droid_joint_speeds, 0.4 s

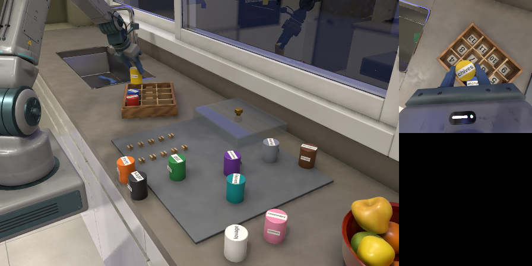R joints -52 35 -12 95 -5 23 25, 555 411 143, 44 20 -87, 39 -92 -1, 45. Torso joints 613. Base. Camera 12 -847 563, 49 74 -46, 83 -56 0

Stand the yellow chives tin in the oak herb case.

[-0.07, 0.06, -0.01, -0.07, -0.02, 0.01, 0.05, 0.68, 0.000, 0.000, 0.000, 0.000]
